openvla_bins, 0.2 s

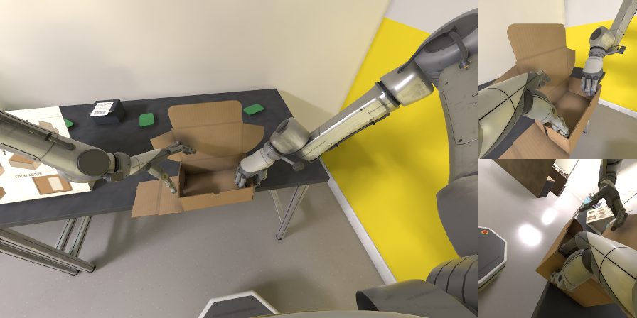R 38 95 658, -5 68 73, -97 15 -21, 11, tips 17 38 132, 24 66 135, 8 65 134, -11 63 131. L -177 59 566, 51 63 58, -40 77 -49, 104, tips 12 -14 137, 25 -142 112, 3 -143 112, -13 -141 111. Base. Camera 1449, 0 -67 -75

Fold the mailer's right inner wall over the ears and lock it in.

128 128 128 128 128 128 0 128 128 128 128 128 128 128 128 128 128 128 128 125 124 126 143 137 159 255 128 128 128 128 128 128 128 128 128 128 128 128 128 128 128
